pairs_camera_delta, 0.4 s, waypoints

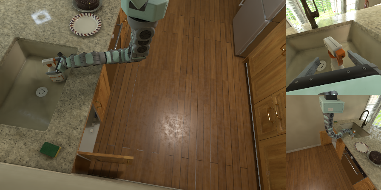R -678 -209 1334, -90 8 42, 12 -90 42, 110. Base. Camera 2074, 8 -42 -91

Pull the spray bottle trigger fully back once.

position x=+4 y=-2 z=-3 rotation rx=-1.1 ry=+6.4 rz=+15.8 | base forward=+0 left=+0 turn_left=+0.0
